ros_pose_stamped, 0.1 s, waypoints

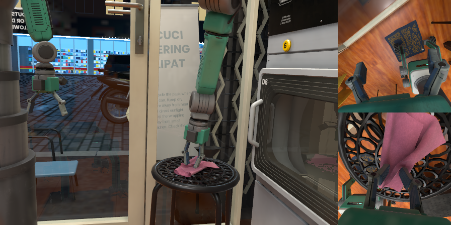R 487 -348 485, 4 11 -99, -34 -93 -12, 24. L 441 172 630, 0 0 -100, 0 -100 0, 116. Base. Camera -419 -417 811, 97 17 -16, 18 -98 4
right_pose: {position: {x: 0.4871, y: -0.3480, z: 0.4848}, orientation: {x: -0.983, y: 0.174, z: -0.010, w: 0.057}}
right_gripper: {position: 0.0244}
left_pose: {position: {x: 0.4412, y: 0.1718, z: 0.6302}, orientation: {x: -1.000, y: 0.000, z: 0.001, w: 0.001}}
left_gripper: {position: 0.1160}
base: {forward: 0.0000, left: 0.0000, turn_left: 0.000}

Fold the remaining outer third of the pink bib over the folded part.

right_pose: {position: {x: 0.5032, y: -0.3563, z: 0.4847}, orientation: {x: -0.983, y: 0.174, z: -0.011, w: 0.065}}
left_pose: {position: {x: 0.4412, y: 0.1718, z: 0.6301}, orientation: {x: -1.000, y: 0.000, z: 0.000, w: 0.000}}
base: {forward: 0.0003, left: 0.0003, turn_left: 0.000}
